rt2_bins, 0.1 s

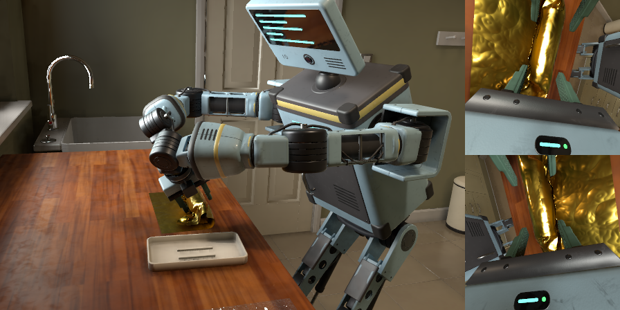R 489 -126 42, -29 52 -80, 85 -24 -46, 59. L 520 -26 41, -52 -29 -81, -85 25 46, 59. Camera 1014 937 495, -51 -81 -29, -85 52 4

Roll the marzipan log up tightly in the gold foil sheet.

0 127 128 129 124 117 128 117 127 128 129 125 118 128 119
